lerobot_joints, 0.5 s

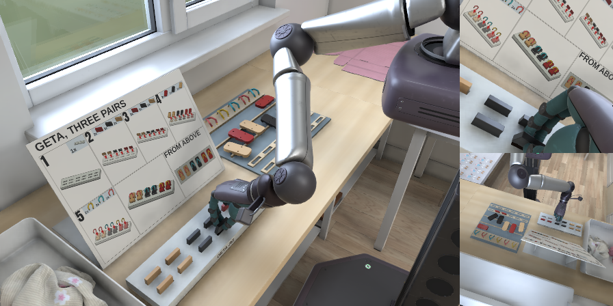R joints -8 114 64 98 21 -97 -49, 378 349 53, 18 5 -98, 98 -14 17, 4, tips 15 37 124, 24 55 125, 6 56 125, -11 43 56, -22 42 51. Torso joints 864. Base. Camera 58 839 703, 41 -67 -61, -85 -52 0
{"j1.pos": -8.3, "j2.pos": 113.8, "j3.pos": 63.6, "j4.pos": 97.9, "j5.pos": 21.4, "j6.pos": -96.6, "j7.pos": -48.6, "grip.pos": 4, "thumb_x.pos": 14.9, "thumb_y.pos": 37.1, "thumb_z.pos": 124.4, "index_x.pos": 23.9, "index_y.pos": 55.0, "index_z.pos": 125.1, "middle_x.pos": 6.5, "middle_y.pos": 56.3, "middle_z.pos": 125.0, "ring_x.pos": -10.5, "ring_y.pos": 43.2, "ring_z.pos": 55.9, "little_x.pos": -22.2, "little_y.pos": 41.5, "little_z.pos": 50.5, "t1.pos": 864.3, "forward.pos": 0.0, "left.pos": 0.0, "turn_left.pos": 0.0}

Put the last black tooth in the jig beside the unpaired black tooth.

{"j1.pos": -8.6, "j2.pos": 114.3, "j3.pos": 63.6, "j4.pos": 97.8, "j5.pos": 22.2, "j6.pos": -97.2, "j7.pos": -48.6, "grip.pos": 0, "thumb_x.pos": 16.0, "thumb_y.pos": 48.5, "thumb_z.pos": 120.3, "index_x.pos": 22.8, "index_y.pos": 48.8, "index_z.pos": 123.0, "middle_x.pos": 5.7, "middle_y.pos": 52.0, "middle_z.pos": 123.2, "ring_x.pos": -10.7, "ring_y.pos": 43.4, "ring_z.pos": 55.9, "little_x.pos": -21.7, "little_y.pos": 41.5, "little_z.pos": 50.9, "t1.pos": 864.3, "forward.pos": 0.0, "left.pos": 0.1, "turn_left.pos": 0.0}
